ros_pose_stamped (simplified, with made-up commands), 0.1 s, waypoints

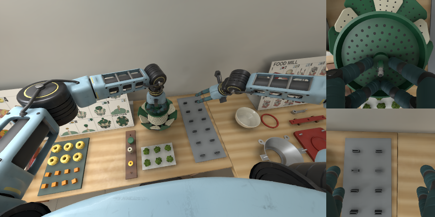R 495 -320 174, 42 2 -91, 4 -100 0, 112, tips 18 -66 131, 19 65 131, -19 65 132, -19 -65 131. L 472 -34 159, 1 1 -100, -13 -99 -1, 18, tips 19 18 130, 19 -17 130, -19 -8 127, -19 7 127. Base. Head -9 57. Camera 123 -13 702, 53 -8 -84, -15 -99 0
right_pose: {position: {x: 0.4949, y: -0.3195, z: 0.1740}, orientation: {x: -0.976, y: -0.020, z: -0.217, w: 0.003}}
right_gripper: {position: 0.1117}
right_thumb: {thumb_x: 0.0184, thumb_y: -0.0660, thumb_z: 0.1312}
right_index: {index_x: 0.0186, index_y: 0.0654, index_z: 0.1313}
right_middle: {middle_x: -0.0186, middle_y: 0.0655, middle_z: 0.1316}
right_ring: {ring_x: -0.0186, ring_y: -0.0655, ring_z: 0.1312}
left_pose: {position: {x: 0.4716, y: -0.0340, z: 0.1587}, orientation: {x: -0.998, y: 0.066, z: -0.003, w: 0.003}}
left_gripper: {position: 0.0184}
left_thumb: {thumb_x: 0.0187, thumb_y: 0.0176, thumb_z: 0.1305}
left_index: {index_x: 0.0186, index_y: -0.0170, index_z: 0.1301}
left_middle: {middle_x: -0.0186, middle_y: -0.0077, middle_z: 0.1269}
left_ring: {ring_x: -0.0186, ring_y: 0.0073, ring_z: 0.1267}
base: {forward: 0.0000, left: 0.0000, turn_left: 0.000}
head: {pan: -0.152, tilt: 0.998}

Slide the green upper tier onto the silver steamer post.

right_pose: {position: {x: 0.4946, y: -0.3186, z: 0.1744}, orientation: {x: -0.976, y: -0.020, z: -0.217, w: 0.003}}
right_thumb: {thumb_x: 0.0184, thumb_y: -0.0656, thumb_z: 0.1312}
right_index: {index_x: 0.0186, index_y: 0.0660, index_z: 0.1317}
right_middle: {middle_x: -0.0186, middle_y: 0.0659, middle_z: 0.1314}
right_ring: {ring_x: -0.0186, ring_y: -0.0659, ring_z: 0.1316}
left_pose: {position: {x: 0.4716, y: -0.0340, z: 0.1534}, orientation: {x: -0.998, y: 0.066, z: -0.003, w: 0.003}}
left_gripper: {position: 0.0041}
left_thumb: {thumb_x: 0.0187, thumb_y: 0.0110, thumb_z: 0.1288}
left_index: {index_x: 0.0186, index_y: -0.0062, index_z: 0.1262}
left_middle: {middle_x: -0.0186, middle_y: -0.0070, middle_z: 0.1261}
left_ring: {ring_x: -0.0186, ring_y: 0.0067, ring_z: 0.1261}
base: {forward: -0.0001, left: 0.0002, turn_left: 0.000}
head: {pan: -0.150, tilt: 0.998}
